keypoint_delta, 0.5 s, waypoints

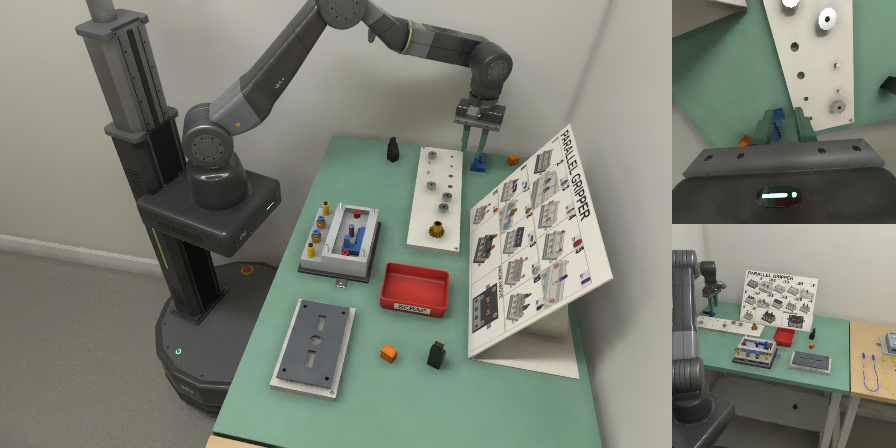R 347 687 1026, 0 100 -1, -92 0 40, 30. Base. Camera 774, 0 68 73, 100 1 0

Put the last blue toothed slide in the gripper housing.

R527521528504500510498500492 B500500500
